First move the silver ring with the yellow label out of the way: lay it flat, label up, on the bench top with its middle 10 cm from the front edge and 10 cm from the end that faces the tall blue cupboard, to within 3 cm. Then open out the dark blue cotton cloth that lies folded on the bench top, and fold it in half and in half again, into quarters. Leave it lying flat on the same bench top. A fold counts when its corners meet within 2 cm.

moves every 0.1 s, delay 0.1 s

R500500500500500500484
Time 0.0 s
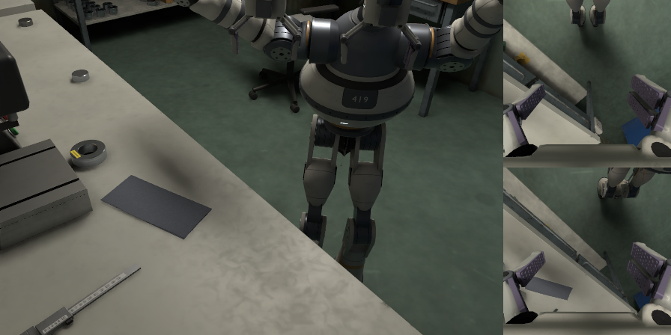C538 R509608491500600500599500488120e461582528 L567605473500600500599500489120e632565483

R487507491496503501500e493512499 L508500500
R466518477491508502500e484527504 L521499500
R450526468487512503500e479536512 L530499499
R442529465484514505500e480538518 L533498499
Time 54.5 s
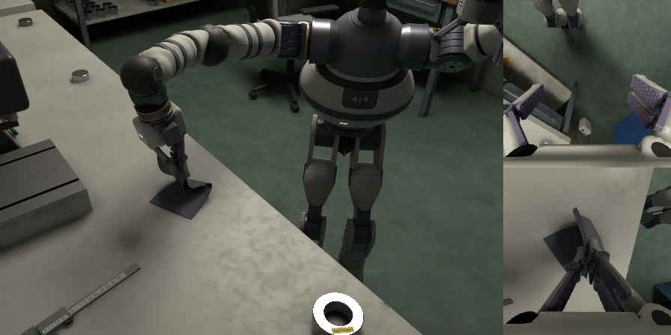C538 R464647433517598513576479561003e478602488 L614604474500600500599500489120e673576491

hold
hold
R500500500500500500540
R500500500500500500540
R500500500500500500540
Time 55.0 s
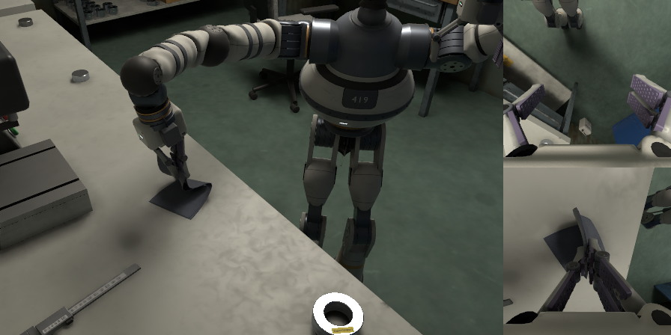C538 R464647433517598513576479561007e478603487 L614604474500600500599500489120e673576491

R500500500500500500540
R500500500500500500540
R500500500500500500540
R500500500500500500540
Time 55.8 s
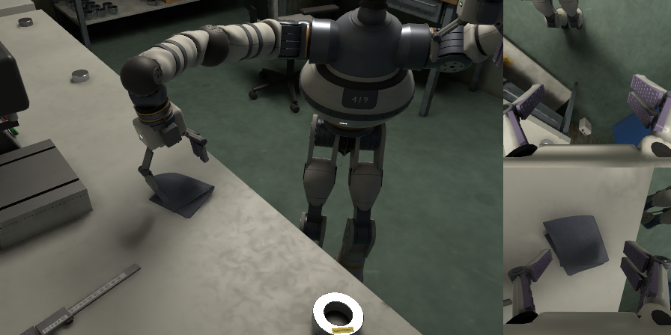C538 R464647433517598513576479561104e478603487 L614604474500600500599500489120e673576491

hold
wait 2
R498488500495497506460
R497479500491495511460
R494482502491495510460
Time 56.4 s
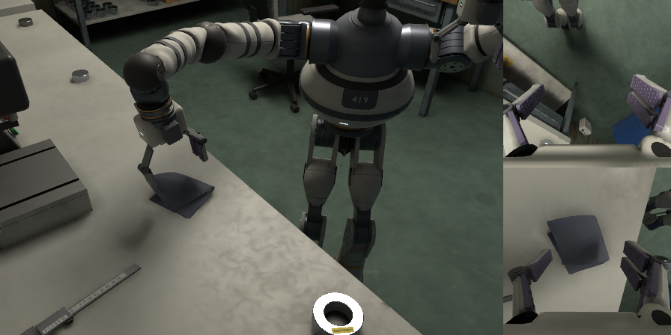C538 R464643433509599508575488565104e473599493 L614604473500600500599500489120e673576491

R491494503494496506500
R489503502497496503460
R489505503498496502460
R490506503498497502466
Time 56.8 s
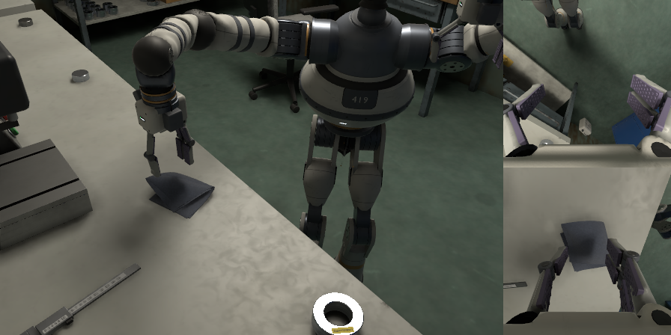C538 R460642434502600502572497569049e469598498 L614604474500600500599500489120e673576491

R492507503498497502500
R494511501
R496513500
R499514499
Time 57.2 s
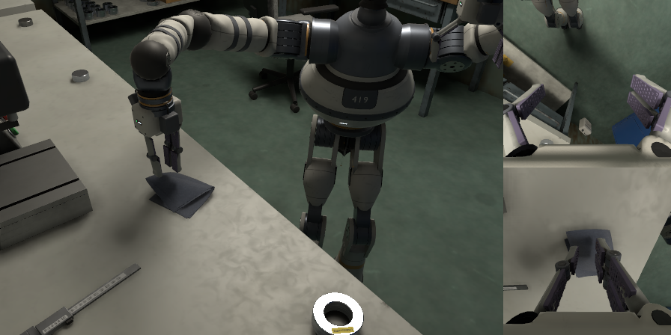C538 R457646434500600500570500571026e467599500 L614604474500600500599500489120e673576491

R500514498500499500500
R501513497500496500500
R502511495500493500500
R503510494500491500500
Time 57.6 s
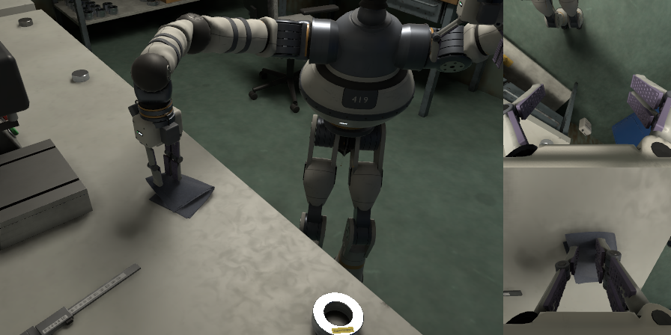C538 R458651433500600500567500575026e467601499 L614604474500600500599500489120e673576491

R503511494500491500500
R502510494499491500500
R502510495499491500500
R502507497
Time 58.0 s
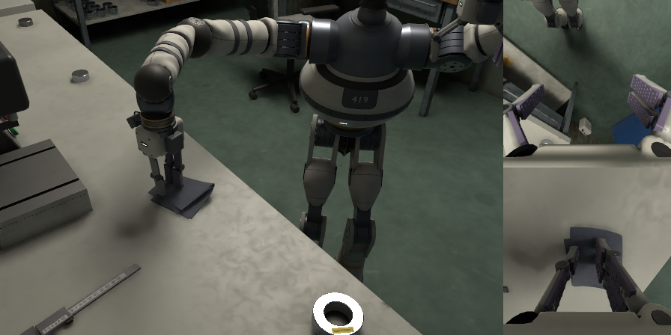C538 R459655431500600500557500582026e467602498 L614604474500600500599500489120e673576491

hold
hold
hold
R499495499500500501540
R499486499500500501540
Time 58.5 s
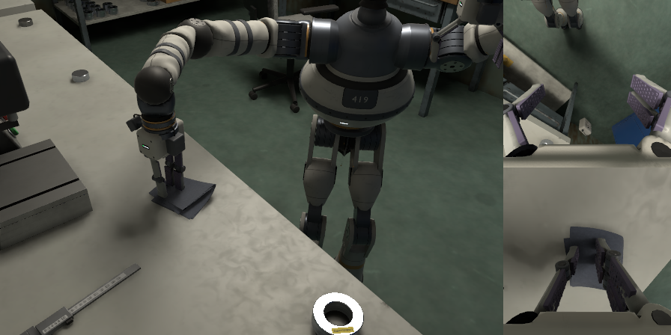C538 R459655431501600500555500583026e468602497 L614604474500600500599500489120e673576491

R500481498500501501540
R501480497499505500540
R501486496498518500540
R500493496497532500540
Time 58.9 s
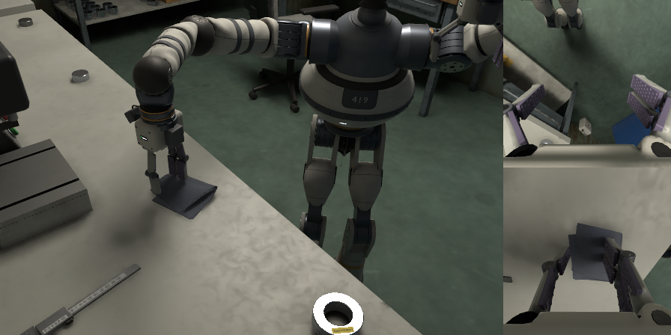C538 R459648430501600499559500581066e470599496 L614604474500600500599500489120e673576491

R500498496497540500540
R500499497497542499540e497500504
R500499496496543499530
R500500496496543499500
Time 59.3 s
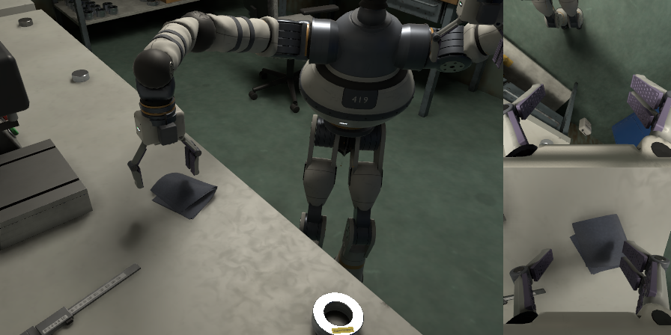C538 R459647428499600495592502539114e469599497 L614604474500600500599500489120e673576491

R500499495496541499500
R501499495496541499500
R501499495496541499500e500499500
R501500495496542499500e500500500
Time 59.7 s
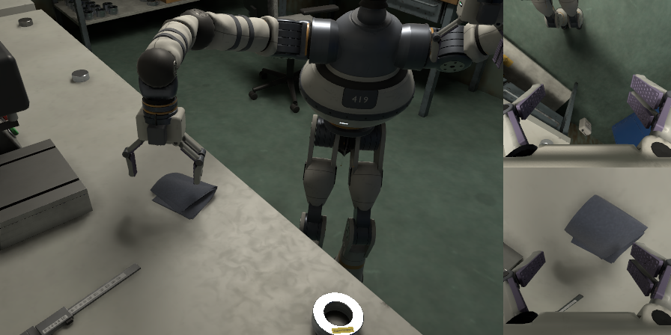C538 R459647426496599491598502482120e469597498 L614604474500600500599500489120e673576491

R500500495496542499500e502498498
R500501495497539499500e504498498
R500498497497525499500
R500500499499510500500
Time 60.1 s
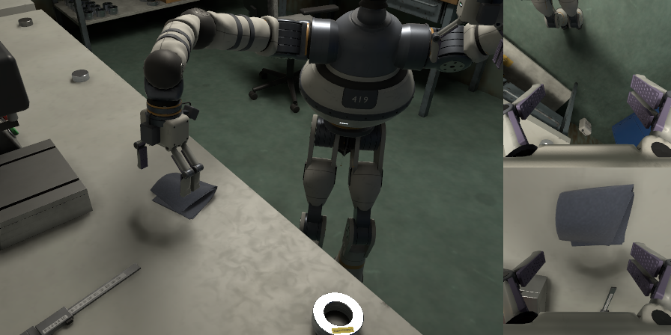C538 R459646424492599489574499433120e470596497 L614604474500600500599500489120e673576491

R500501500500502500500
hold
hold
R503511500503497497500
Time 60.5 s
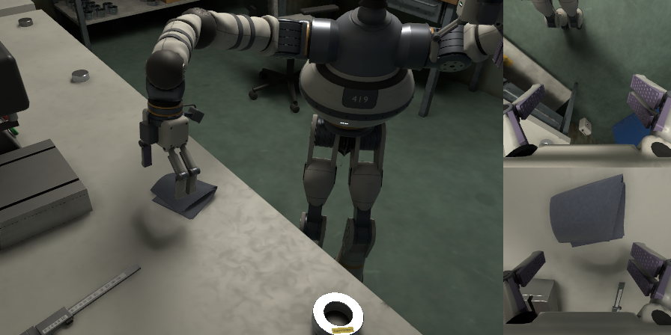C538 R459647424491599489571499430120e470596497 L614604474500600500599500489120e673576491

R506523500507494495500
R507530499508493494500
R506527499507494495500
R504521500504497497500
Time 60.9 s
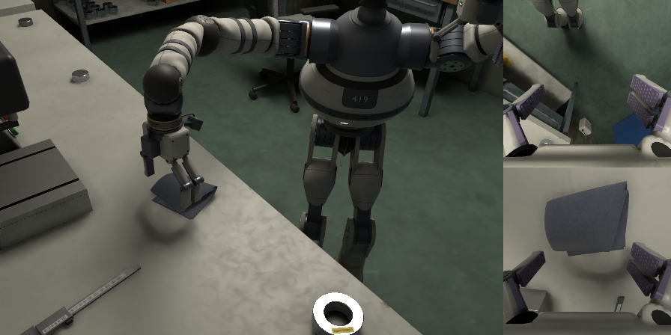C538 R462655424498600497576500435120e474602492 L614604473500600500599500489120e673576491

R502515500502499499500
R501512500
R500510500
R500507500
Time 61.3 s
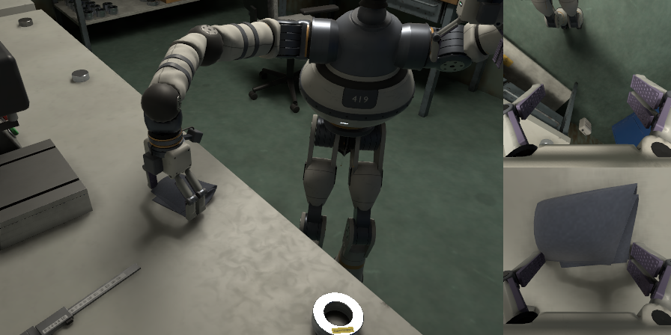C538 R463661424500600500577500436120e474604490 L614604474500600500599500489120e673576491

hold
hold
R500503500500500500490
R500503500500500500490
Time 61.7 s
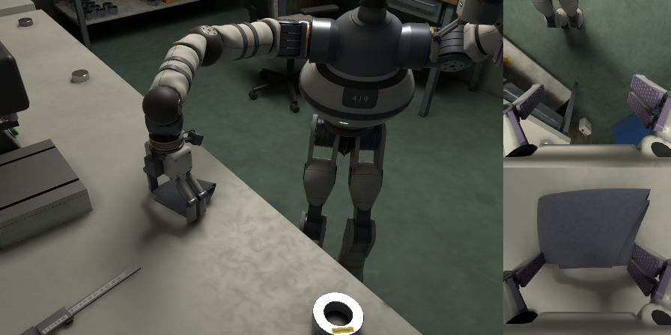C538 R463662424500600500577500436120e474604491 L614604474500600500599500489120e673576491

R499503500500500500490
hold
hold
R500503500
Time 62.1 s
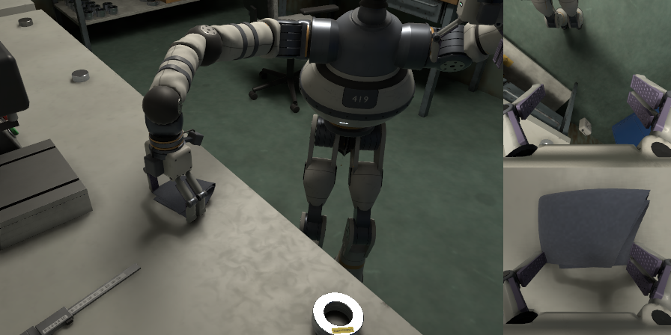C538 R463661424500600499577499436111e473604491 L614604474500600500599500489120e673576491

R499506500501500500490
R499505500501500500490
R499507501502500500493
hold
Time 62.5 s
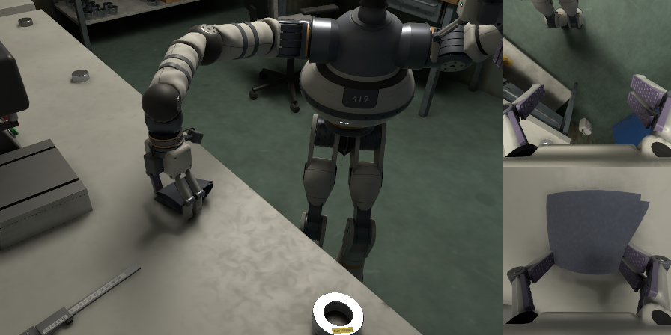C538 R463661424501600499577499436101e474604491 L614604474500600500599500489120e673576491

hold
hold
hold
hold
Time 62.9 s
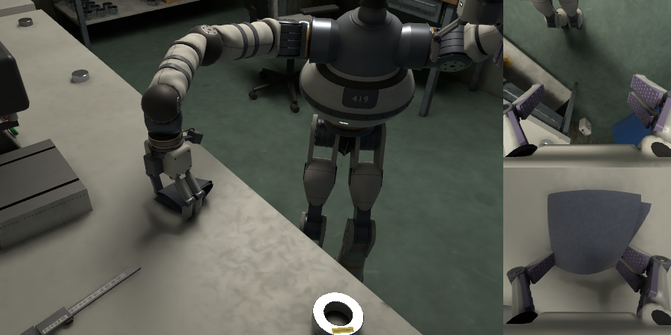C538 R463661424501600499577499436100e474604491 L614604474500600500599500489120e673576491

hold
hold
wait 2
R499506501
R499505501
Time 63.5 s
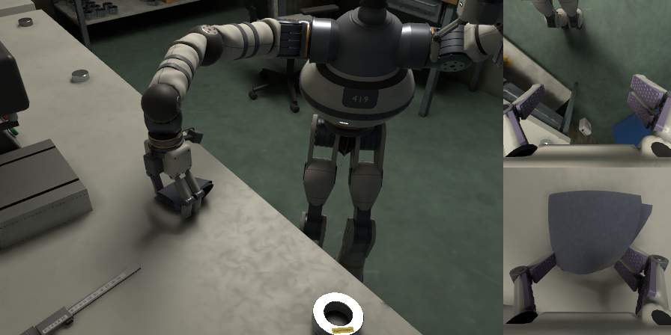C538 R463661424501600499577499436097e474604490 L614604474500600500599500489120e673576491

R499504501
R499503500
R499502500
R499502500
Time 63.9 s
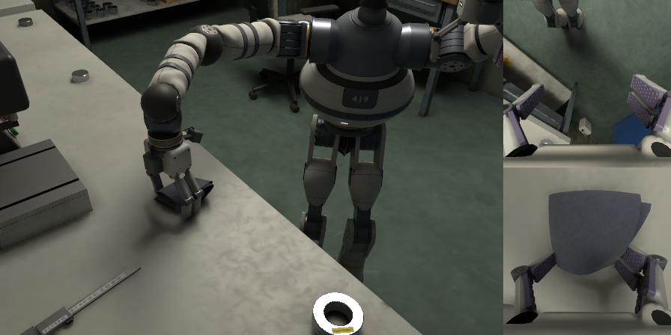C538 R463660424501600500577499436096e474604490 L614604474500600500599500489120e673576491

R499501500
hold
hold
R500502500500500501497
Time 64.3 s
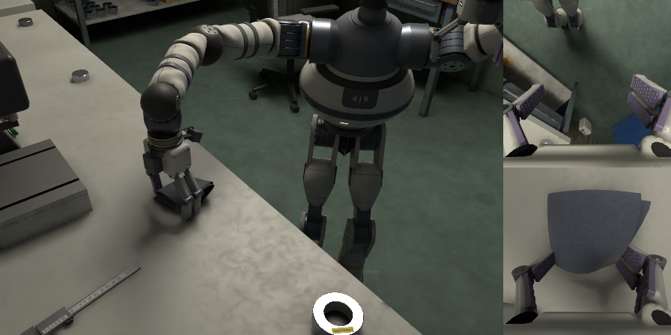C538 R462660424501600500577500436097e474603490 L614604474500600500599500489120e673576491

R500502500500500501496
R500502500500500500509
hold
hold
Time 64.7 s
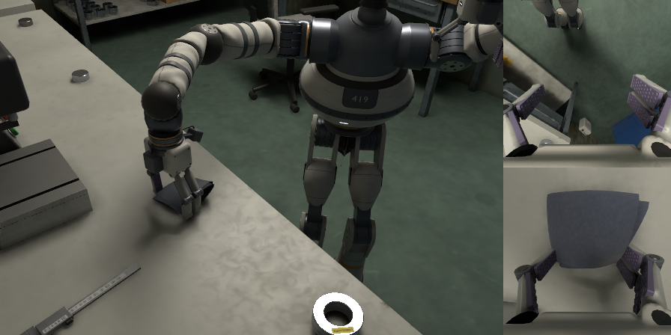C538 R462660424500600499577499436095e474603491 L614604474500600500599500489120e673576491

hold
hold
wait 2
R500497500
R500490501
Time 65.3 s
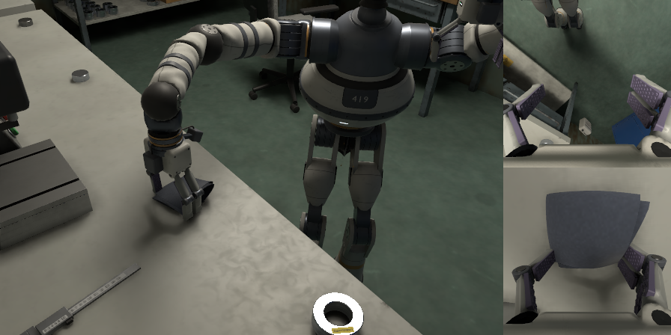C538 R462660424500600500577500436098e474603490 L614604474500600500599500489120e673576491

R501481502499500501500
R502475504498500502500e495489509
R504472506497500503500
R504471507496500503500
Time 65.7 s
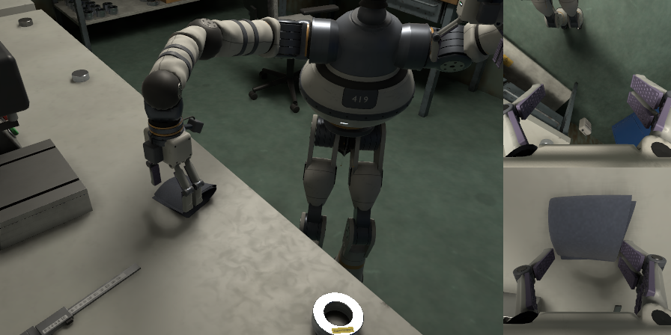C538 R463652425498600498577500436098e472599494 L614604474500600500599500489120e673576491

R503480505497500502500
hold
hold
R500501500
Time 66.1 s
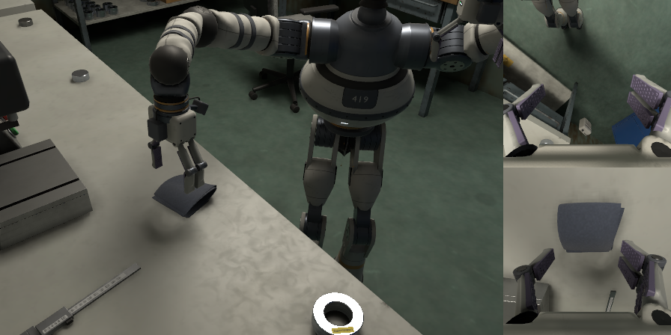C538 R464645427496600494577499436098e471596497 L614604474500600500599500489120e673576491

hold
R507496508500500500518
R520489521
R531482532499500501500
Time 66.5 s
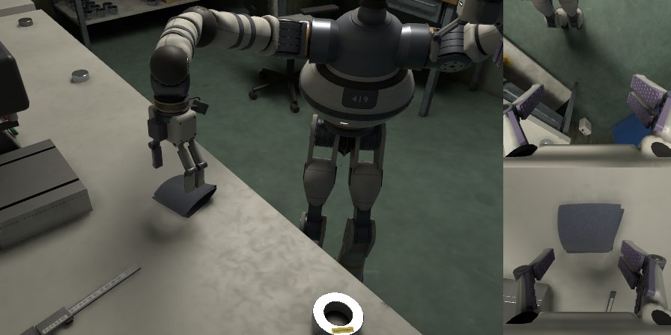C538 R466644428496600494577499436098e469594501 L614604474500600500599500489120e673576491

R535479537e484489531
R535479537500500500500e488491527
R535479536500500500500e491493523
R536480537e494493519
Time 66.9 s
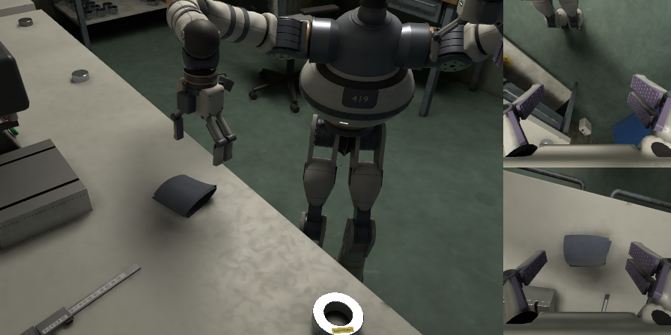C538 R479636443494599492577500436116e463590512 L614604474500600500599500489120e673576491

R536479538501500500500
R527483530
R514491516
hold
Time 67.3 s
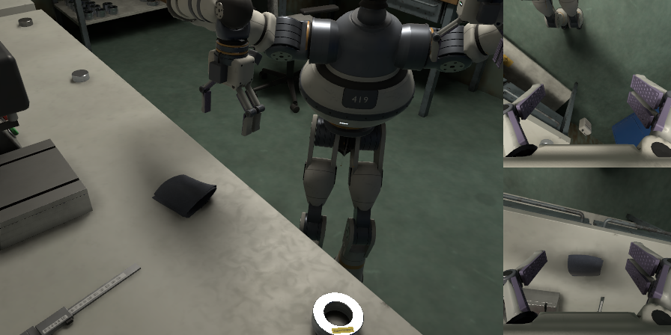C538 R491629456493599491577500436116e462587518 L614604474500600500599500489120e673576491

hold
hold
hold
R501501500500500500500
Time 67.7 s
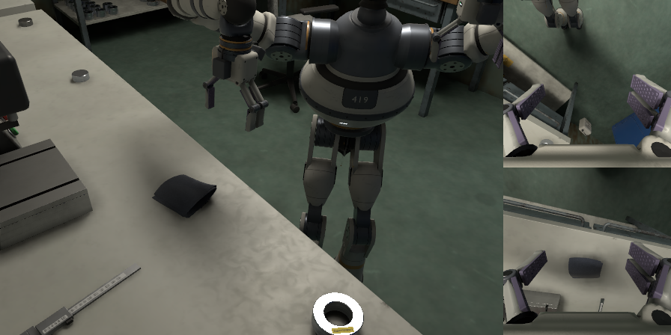C538 R491629456493599492577500436116e462587517 L614604474500600500599500489120e673576491

hold
R500500500
hold
hold
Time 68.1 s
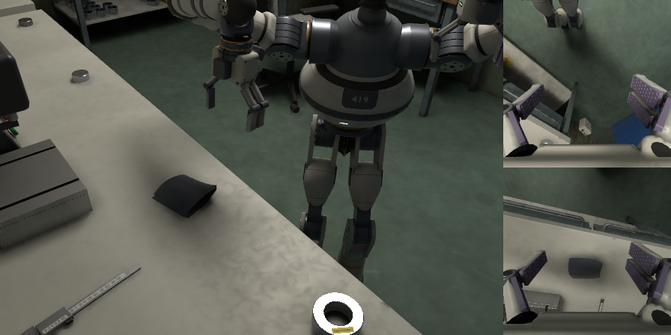C538 R491629456493599492577500436116e462587517 L614604474500600500599500489120e673576491

hold
hold
hold
hold
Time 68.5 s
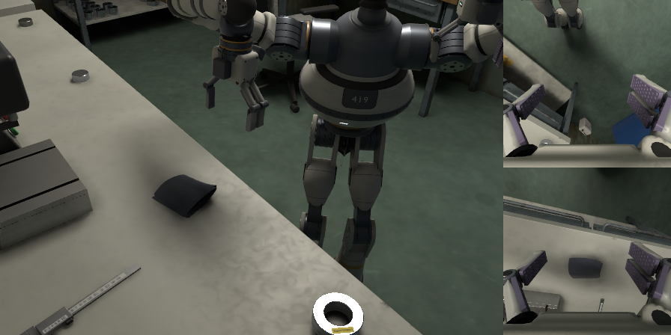C538 R491629456493599492577500436116e462587517 L614604474500600500599500489120e673576491

hold
hold
hold
hold
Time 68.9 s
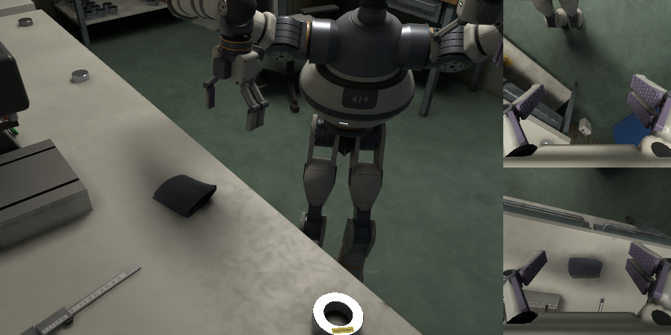C538 R491629456493599492577500436116e462587517 L614604474500600500599500489120e673576491

done
